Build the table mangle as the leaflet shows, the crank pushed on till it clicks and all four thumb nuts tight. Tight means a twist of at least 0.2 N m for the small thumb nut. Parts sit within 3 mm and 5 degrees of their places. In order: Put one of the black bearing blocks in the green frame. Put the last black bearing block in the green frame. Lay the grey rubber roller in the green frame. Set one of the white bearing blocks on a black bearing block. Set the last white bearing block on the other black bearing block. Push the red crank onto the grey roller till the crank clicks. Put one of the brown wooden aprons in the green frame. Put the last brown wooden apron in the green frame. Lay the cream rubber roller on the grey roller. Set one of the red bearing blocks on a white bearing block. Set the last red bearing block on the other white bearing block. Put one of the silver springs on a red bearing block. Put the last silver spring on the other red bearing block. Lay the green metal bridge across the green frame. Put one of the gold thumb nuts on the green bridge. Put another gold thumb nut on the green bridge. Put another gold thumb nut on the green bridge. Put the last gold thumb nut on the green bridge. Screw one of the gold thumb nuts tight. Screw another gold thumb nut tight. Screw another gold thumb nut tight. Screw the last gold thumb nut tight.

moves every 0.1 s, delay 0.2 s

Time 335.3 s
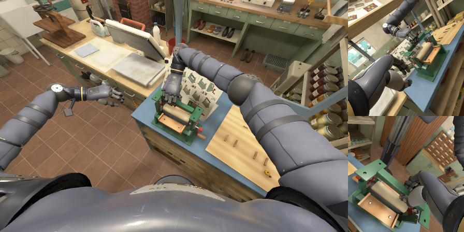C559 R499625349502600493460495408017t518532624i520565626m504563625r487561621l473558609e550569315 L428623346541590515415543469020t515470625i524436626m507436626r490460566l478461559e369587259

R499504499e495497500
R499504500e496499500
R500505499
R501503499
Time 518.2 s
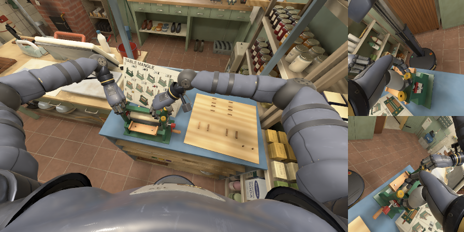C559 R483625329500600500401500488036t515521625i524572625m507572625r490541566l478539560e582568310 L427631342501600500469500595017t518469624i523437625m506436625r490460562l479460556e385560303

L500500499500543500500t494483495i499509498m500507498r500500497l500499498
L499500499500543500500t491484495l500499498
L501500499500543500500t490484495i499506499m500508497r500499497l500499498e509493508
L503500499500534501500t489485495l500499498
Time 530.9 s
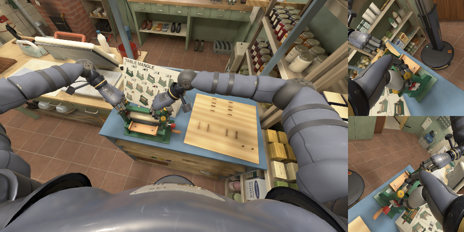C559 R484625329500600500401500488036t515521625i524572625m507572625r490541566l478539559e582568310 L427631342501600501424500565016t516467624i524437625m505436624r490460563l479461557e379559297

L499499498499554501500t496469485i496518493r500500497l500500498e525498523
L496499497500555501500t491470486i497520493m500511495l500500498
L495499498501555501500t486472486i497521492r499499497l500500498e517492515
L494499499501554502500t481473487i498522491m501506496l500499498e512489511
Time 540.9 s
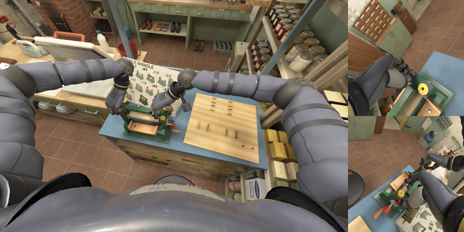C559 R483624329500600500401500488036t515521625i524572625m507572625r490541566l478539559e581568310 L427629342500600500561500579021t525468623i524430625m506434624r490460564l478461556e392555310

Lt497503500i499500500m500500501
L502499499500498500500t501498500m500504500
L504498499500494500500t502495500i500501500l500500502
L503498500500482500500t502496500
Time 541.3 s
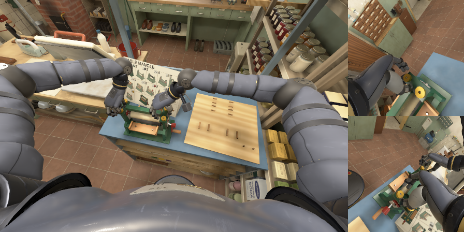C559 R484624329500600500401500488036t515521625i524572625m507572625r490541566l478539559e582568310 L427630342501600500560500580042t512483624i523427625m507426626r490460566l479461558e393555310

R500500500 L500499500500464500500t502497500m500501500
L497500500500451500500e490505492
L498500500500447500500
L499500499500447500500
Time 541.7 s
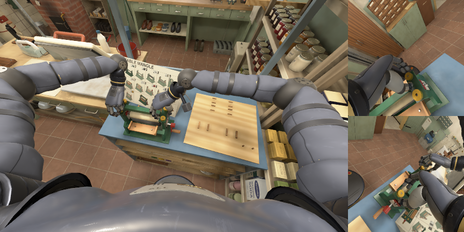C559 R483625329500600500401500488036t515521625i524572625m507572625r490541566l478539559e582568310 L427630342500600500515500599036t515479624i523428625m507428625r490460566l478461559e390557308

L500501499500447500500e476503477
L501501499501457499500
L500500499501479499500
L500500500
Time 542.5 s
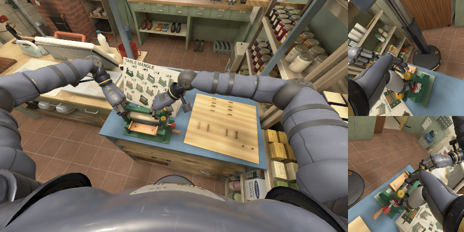C559 R484625329500600500401500488036t515521625i524572625m507572625r490541566l478539559e582568309 L427631342500600500440500580036t515479624i523428625m507428625r490460566l478461559e380559298

Lt500496500i500504500m500505500
Lt500496500i500504500m500505500
Lt500496500i500504500m500505500
Lt500496500i500504500m500501500
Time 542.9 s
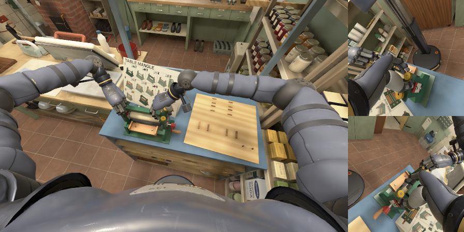C559 R484625329500600500401500488036t515521625i524572625m507572625r490541566l478539559e582568310 L427631342500600500440500580026t515474624i523433625m507433625r490460566l478461559e381560299

Lt500496500i500505500
Lt500496500i500505500
Lt499500500i500501500m499501500
Lt500495499i500502499m499505499
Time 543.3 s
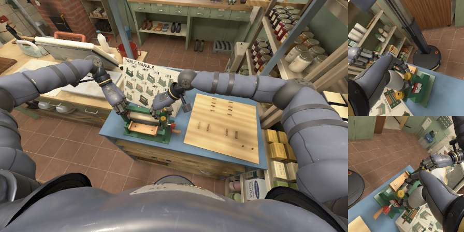C559 R484625329500600500401500488036t515521625i524572625m507572625r490541566l478539559e582568310 L427631342500600500440500580020t515470625i524437626m507434626r490460566l478461559e380560299

L500500500t501490497i499504498m499507497r500500497l501500498
Lt502485495i499507497m500509496
L500500500500508500500t501490497i499505499m500507498r500500497l501500497
L500500500500525500500t501489497i499506499m500507498r500500497
L501499500500538500500l500500498e518497518
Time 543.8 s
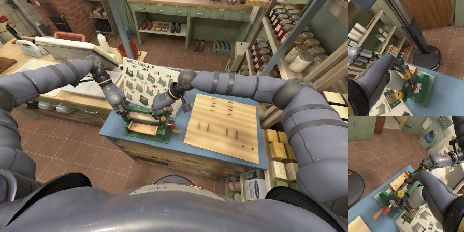C559 R484625329500600500401500488036t515521625i524572625m507572625r490541566l478539559e582568310 L427631342500600500444500583017t516469624i524438625m506435625r490460563l479461557e381560299

L501499500500542500500t499488496i499507498m500507497r500500497l500500498
L500500500500542501500t496486495i499508497r500500497l500500498
L500500500500542501500t494485495i499509497m500507497l500499498e516495514
L500499500500543501500t491486495r500499497l500499498
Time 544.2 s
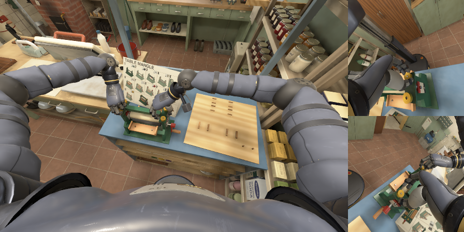C559 R483625329500600500401500488036t515521625i524572625m507572625r490541566l478539559e582568310 L427631342501600500501500600015t522468624i524438625m505437625r490460560l479460554e389559306

L502499500500543500500t490487495i499506498m501508497l500499498
L504499499500535500500t489487496i499504499l500499498
L504499498500518500500
Lt488489496i500501500m500509497r500499499l500499499
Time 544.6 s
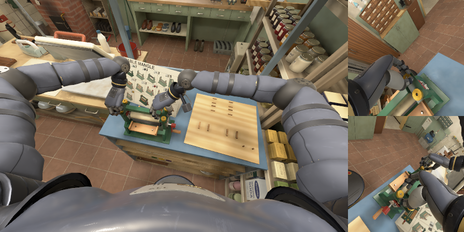C559 R484625329500600500401500488036t515521625i524572625m507572625r490541566l478539559e583568309 L427631342500600500558500582011t522465623i523443624m506436625r490459557l478459552e393557309

hold
hold
L505498497500495500500t493494498m500505498
L505498497500487500500t500499500i499500500m500501500e500499500
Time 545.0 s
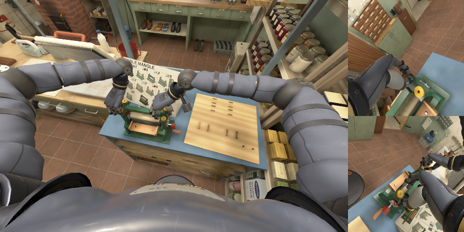C559 R484625328500600500401500488036t515521625i524572625m507572625r490541566l478539559e583568309 L427631342500600500561500579010t521464623i523443624m507436625r490458556l478458551e393556309

L505498497500471499500t500501500i500498500m500499500r500501500e497500498
L504498497500456499500t500502500i500497500m500498500
R501499499 L504499498500449499500t499503500i500496500m500498499
L504499498500448499500t498508500i500492500m500494499r500500502l500501501
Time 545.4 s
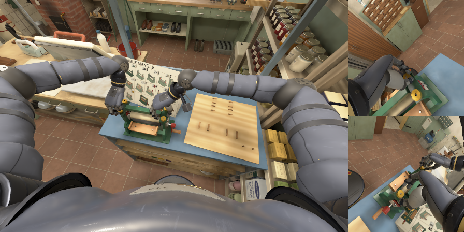C559 R484625329500600500401500488036t515521625i524572625m507572625r490541566l478539559e582568309 L427630342500600500525500597015t522467624i523441624m507433626r490459556l478458551e391557308

L501499499500448499500t495511500i500489500m499493499r500501506l501502505e478502480
L500500500500448499500t493511500i500489501m499496500r500500505l500501503
L500501500500448500500t495505500i500494501r500500503l501502504
L499502499500452500500i500499501r500500502l500501504e474498470
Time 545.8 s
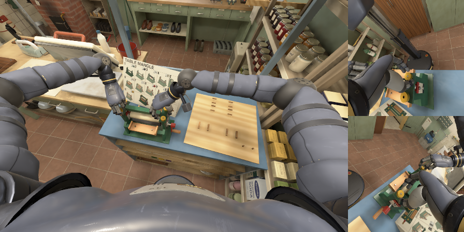C559 R483625329500600500401500488036t515521625i524572625m507572625r490541566l478539559e582568310 L427630342500600500449500586034t518477624i524429625m506427625r490460561l478460555e382559300

L499501499500470499500m500501500r500500502
hold
L501500500r500500502l501500502
Lr500500502
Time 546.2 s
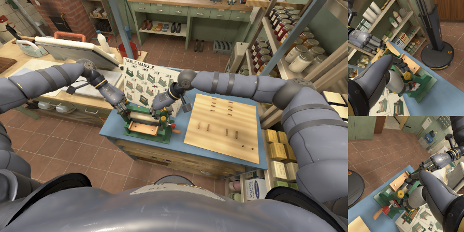C559 R484625329500600500401500488036t515521625i524572625m507572625r490541566l478539559e582568310 L427631342500600500416500554036t515479624i524428626m506428625r490460563l478461558e376559293

hold
Lr500500502
Lt500496500i500506499m500505500
Li500506499
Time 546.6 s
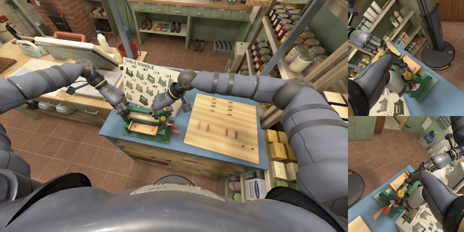C559 R483625329500600500401500488036t515521625i524572625m507572625r490541566l478539559e582568309 L427631342500600500416500554036t515479624i524428626m506428625r490460565l479461560e375559292

Li500505500
Lt499497500i500503500m500505500
Li500503500m500505500
Lt500497500i500504500
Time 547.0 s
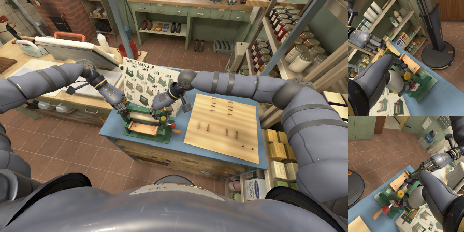C559 R483625329500600500401500488036t515521625i524572625m507572625r490541566l478539559e582568310 L427631342500600500416500554026t515475624i524434625m506433625r491460566l479461560e375559292

Lt500497500i500499500m500499500
Lt500497500i500499500m500499499
Lt500497501m500499500
Lt500496500
L500500500500512500500t500496500
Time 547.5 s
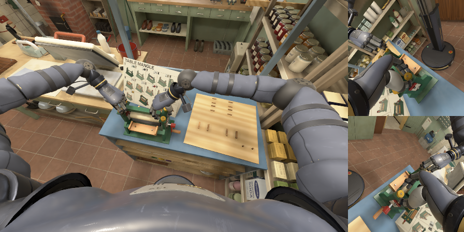C559 R483625329500600500401500488036t515521625i524572625m507572625r490541566l478539559e582568310 L427631342500600500416500554022t515471624i524434625m506434625r491460566l479461560e375559292

L500500499500534500500t500494499i500503500m500503499r500500499
L500500500500549500500t502483494i499509497m500509496r500500497l500500498e525500528
L501500501500553501500t503472489i498514496m499515494l500500497
L502499500500554501500t502467484i498515494m499518492r500500497
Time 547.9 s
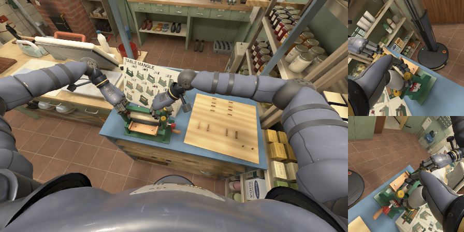C559 R484625329500600500401500488036t515521625i524572625m507572625r490541566l478539559e582568310 L427631342501600500439500579019t516469625i524435625m506434626r491460566l479461560e382560300

L501499499500555500500t499469485r500500497l501500497e522494520
L500499499500555500500t494470486i497516494
L499498499501554501500t489472487i497516494r499500497l501499498
L497498500501542501500t491472486r499500497l500500498
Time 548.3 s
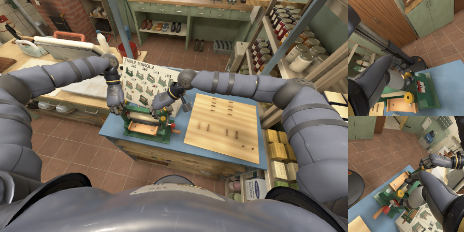C559 R483625328500600500401500488036t515521625i524572625m507572625r490541566l478539559e582568309 L427631342501600500507500600011t526464623i524438624m504438624r491460563l479461557e389558307

L496498501501521501500t489473487i498518494m502512494l500500498
Lt488479490r500499497l500500498
hold
Lt486478489i498519493m501511494l500499498
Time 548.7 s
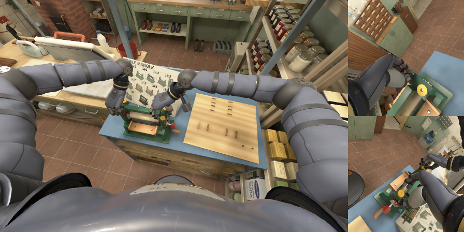C559 R483625329500600500401500488036t515521625i524572625m507572625r490541566l478539559e581568310 L428631341502600500561499579000t535454619i523437625m504445623r490460559l479461554e392557310

Lt486482492i498516495m500508496l500499500
Lt487497499i499506498m501498499r500500503l500500503
Lt480518504i500494500m501487501r500501504
L496498504501499501500t481525505i501490500m502483502r500501508l500501506
Lt478530506i501490501m502481503
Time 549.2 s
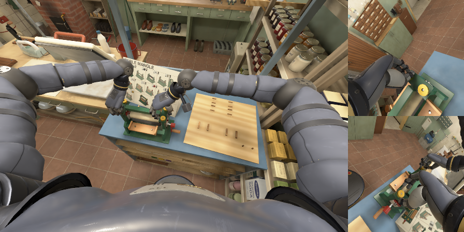C559 R483625329500600500401500488036t515521625i524572625m507572625r490541566l478539559e582568310 L428631341501600499562500579000t535453619i523437625m504445623r490459559l479460554e392557310

Lt482529504i500494501l500501504
Lt487518500m500497500
Lt498501500i500501500m500501500
L502499499500498500500t501496500
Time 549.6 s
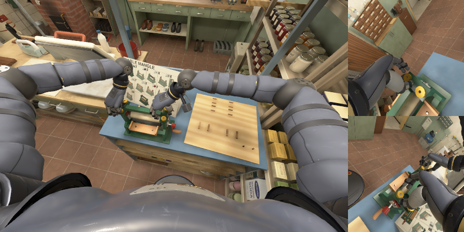C559 R484625329500600500401500488036t515521625i524572625m507572625r490541566l478539560e583568309 L428631342501600500561500579038t515480624i524427626m506427626r490460565l478461559e393557309

L501498500500493500500e501498501
L500498500500480500500t501496501
L499499499500462500500t501498500
L499500499500451499500e487505489
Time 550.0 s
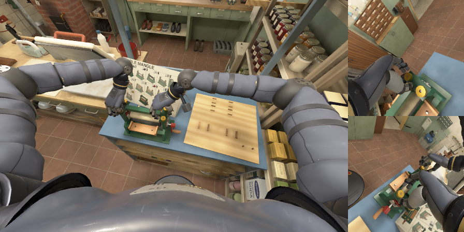C559 R483625329500600500401500488036t515521625i524572625m507572625r490541566l478539559e582568310 L427630342500600500554500584037t514480624i524428626m506428625r490460566l478461560e393557310

L499500500500448499500
L499501500500447500500
L499502499500446500500e475502476
L500501500500459499500
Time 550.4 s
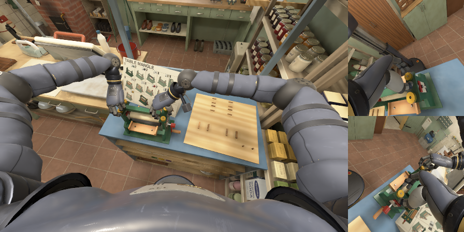C559 R483625329500600500401500488036t515521625i524572625m507572625r490541566l478539559e582568310 L427630342500600500483500599035t515478624i524428626m506428625r490460566l478461560e386560304

L500500500500481499500
hold
hold
hold
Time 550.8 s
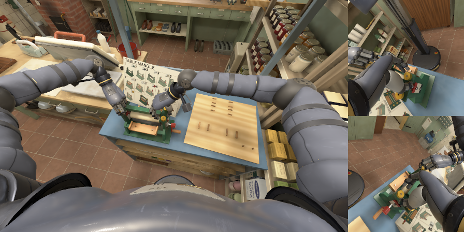C559 R484625329500600500401500488036t515521625i524572625m507572625r490541566l478539559e582568310 L427631342501600500439501580035t515478624i524428626m506428625r490460566l478461560e381560299

hold
Lt500496500i500506500m500505500
hold
Lt500496500i500506500m500506500
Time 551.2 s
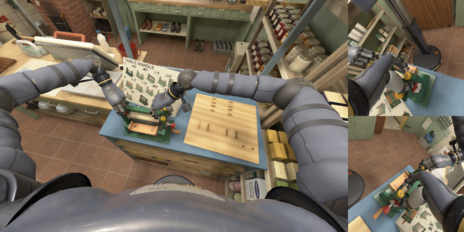C559 R483625329500600500401500488036t515521625i524572625m507572625r490541566l478539559e582568310 L427631342501600500440501580035t515478624i524428626m506428625r490460566l478461560e381560299

Lt500496500i500507500m500506500
Lt500496500i500506500m500505500
Lt500496500i500507499m500501499
Lt500496500i499501499m500500499
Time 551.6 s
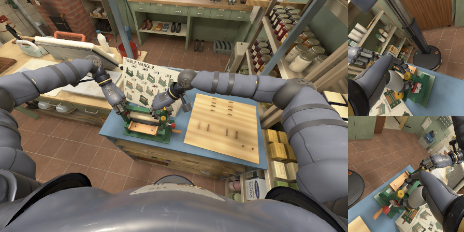C559 R483625329500600500401500488036t515521625i524572625m507572625r490541566l478539559e582568310 L427631342501600500440501580023t515473624i524436626m506434626r490460566l478461560e381560299

Lt499500500i499503499m500502499
Lt500494499i499506499m500506499r500500499l501499499
Lt501488496i499510497m500509497r500500497l501499497
Lt502484495i498511496m499511496
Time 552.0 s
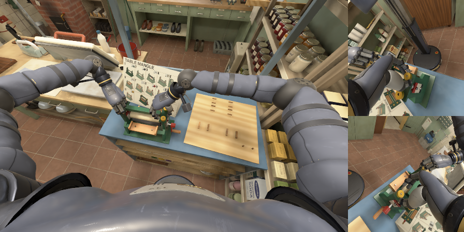C559 R483625329500600500401500488036t515521625i524572625m507572625r490541566l478539559e582568310 L427631342501600500440501580019t515470624i524438626m506435626r490460566l478461560e381560299

Lr500500497
L500499501500509500500t502484495i498510497r500500497l500500498
L500499501501527500500l501500498
L500499501501539501500t501487496m500508497r500500497l501499498e518496518
